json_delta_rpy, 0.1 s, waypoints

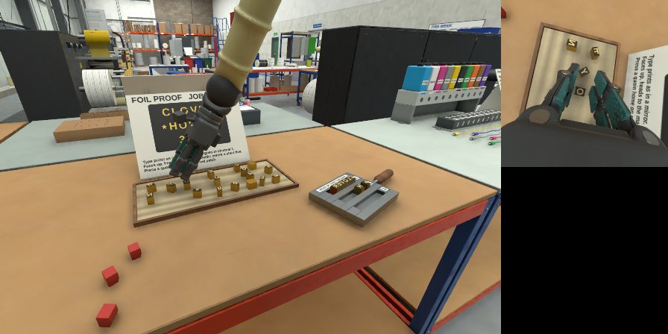R 790 -94 931, 17 52 -84, 95 -31 0, 30. Base. Camera 225 105 1210, 72 -55 -43, -61 -80 0

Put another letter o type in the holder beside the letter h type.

{"arm": {"position": {"x": -1.1, "y": 0.5, "z": -11.7}, "rotation": {"roll": 0.1, "pitch": -0.2, "yaw": -0.4}}, "base": {"forward": -0.1, "left": 0.0, "turn_left": 0.0}}
